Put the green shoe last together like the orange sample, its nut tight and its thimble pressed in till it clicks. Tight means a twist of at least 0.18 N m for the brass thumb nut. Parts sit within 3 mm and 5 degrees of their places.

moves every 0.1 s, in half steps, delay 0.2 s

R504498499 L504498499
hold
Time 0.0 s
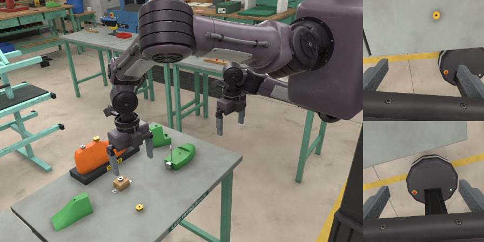C528 R546643500500600500575500566110e631618490 L465633435500600500575500566110e500523382

Re497500516
Re498498526
R503500501e496498527
R503500501e497498516
hold
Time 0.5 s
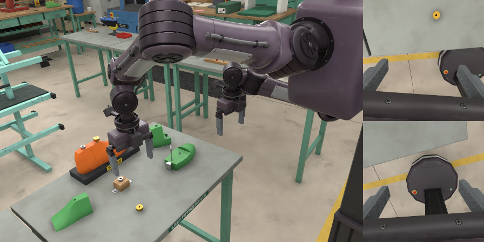C528 R546643499500600500575500566110e632618493 L465633434500600500575500566110e500523382

hold
hold
B502499494
B508496481
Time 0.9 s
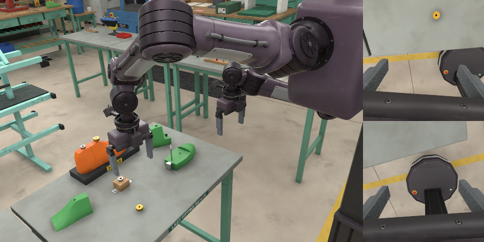C528 R546643500500600500575500566110e632618495 L465633434500600500575500566110e500523382

B514491465
B520487451
B524485440
B526483434
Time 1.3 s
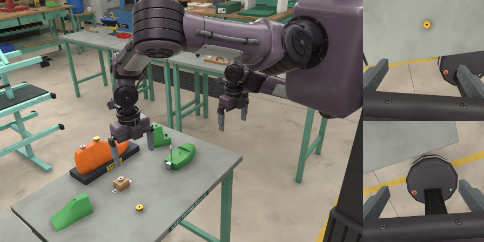C528 R550643509500600501580499560110e634618498 L464633450500600500580499560110e497523393

B526483433
B524484438
B521486446
B517489458
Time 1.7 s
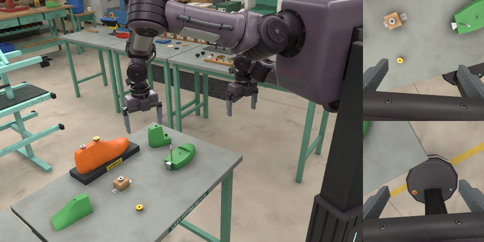C528 R564643536500600500590500543110e644618506 L468633496500600500590500543110e488523430

B511494472
hold
hold
hold
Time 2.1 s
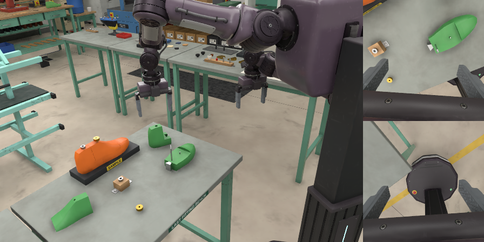C528 R575643549500600500595500533110e651618511 L474633520500600500595500533110e487523456

hold
hold
hold
hold
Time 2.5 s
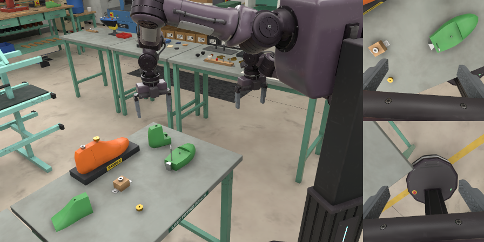C528 R574643547500600500594500533110e651618511 L473633518500600500594500533110e487523456

hold
hold
hold
hold
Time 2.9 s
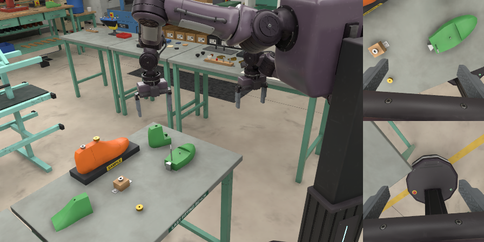C528 R574643549500600500594500533110e651618511 L474633519500600500594500533110e487523457

R502500506503498501500
R499498515507496502500
R493496528514490504500
R487494542523484505500
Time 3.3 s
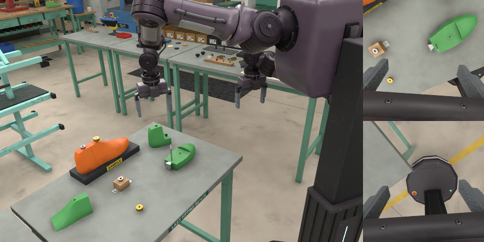C528 R574643549500600501594500534110e651618511 L474633518500600500594500533110e487523456

R481492555532480506500
R476488565537474509500
R471482575541468509500
R465476582545462508500
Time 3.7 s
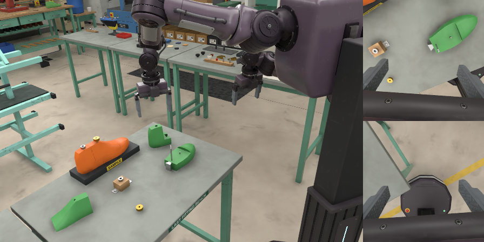C528 R570642560495598520589495546110e653617518 L474633518500600500594500533110e487523456

R461472583547456507500
R462468581549450507500
R464468576548444505500e535456579
R469472570544440500500e539446582
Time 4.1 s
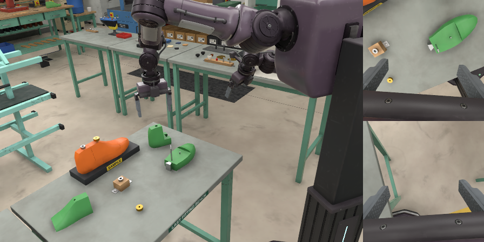C528 R561637578479585548572480567110e658613532 L474633519500600500594500533110e487523456

R481478563539438495500e540438579
R497486560534438488500e544430574
R517494556528438484500e548424566
R539502552519440481500e552416560
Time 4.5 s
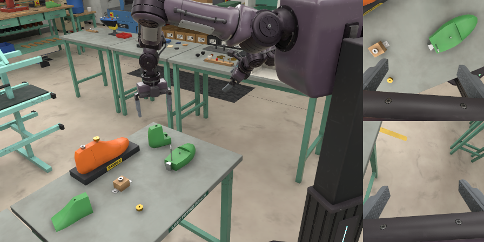C528 R555632593456568558536454581110e668601550 L474633519500600500594500533110e487523456

R566508551511446475500e553410551
R591508551503452472500e556408540
R614506548495460472500e556408529
R633500543488468472500e557410519
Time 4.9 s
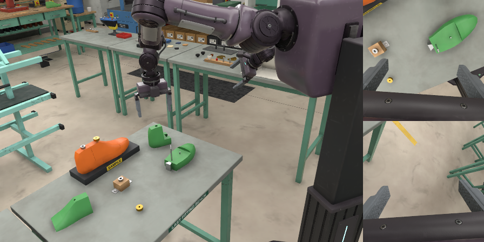C528 R565633605445570545492441581110e680583563 L474633519500600500594500533110e487523456

R645490535480476473500e556414508
R650478525475482477500e551420500
R650468512473490482500e550428491
R644460502470496487500e549438483
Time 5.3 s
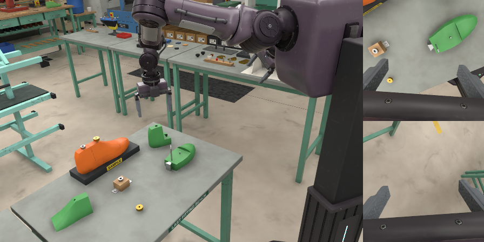C528 R594632614452584525463455581110e694563567 L474633519500600500594500533110e487524456

R634454490470500491500e544448481
R619452483469504496500e539456478
R602452476470506500500e535460478
R586452473473508503500e530470475
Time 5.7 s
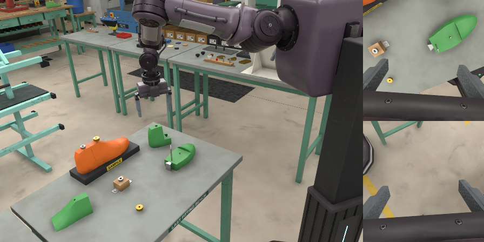C528 R621624615459591507457474587110e707549562 L474633519500600500594500533110e487523456

R569454472476508504500e527478480
R554460473479508505500e518482483
R541468478483506506500e511484488
R530476483487504505500
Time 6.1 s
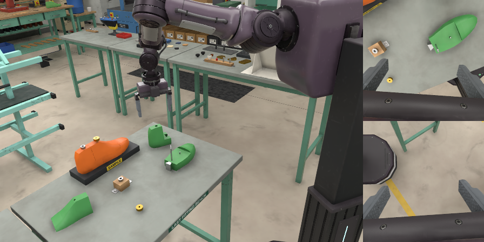C528 R642613609456589490463493593110e715542556 L474633518500600500594500533110e487524456

R519484487491502503500
R510490492496502501500
R503496497
hold
